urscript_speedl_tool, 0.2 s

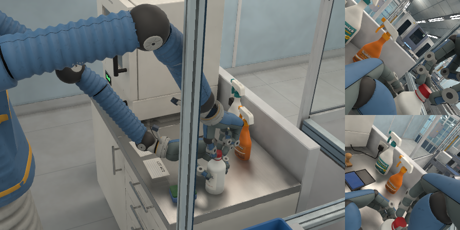R 190 954 1345, 0 100 0, 71 0 70, 22, tips 27 51 197, 42 100 199, 11 97 198, -18 69 90. L 189 1050 1354, 58 21 -79, -80 0 -60, 63, tips 26 -27 198, 37 -116 200, 7 -116 199, -22 -115 194. Camera 1143, 1 51 86, 100 -2 0

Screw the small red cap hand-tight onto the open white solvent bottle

speedl(in_tool([0.000, 0.000, 0.013, 0.00, 0.00, 0.51]), a=5) # right
rq_move(244) # right
set_thumb([0.000, 0.000, 0.000]) # right
set_index([0.000, 0.000, 0.000]) # right
set_middle([0.000, 0.000, 0.000]) # right
set_ring([0.000, 0.000, 0.000]) # right
speedl(in_tool([0.000, 0.000, 0.000, 0.00, 0.00, 0.00]), a=5) # left
rq_move(175) # left
set_thumb([0.000, 0.000, 0.000]) # left
set_index([0.000, 0.000, 0.000]) # left
set_middle([0.000, 0.000, 0.000]) # left
set_ring([0.000, 0.000, 0.000]) # left
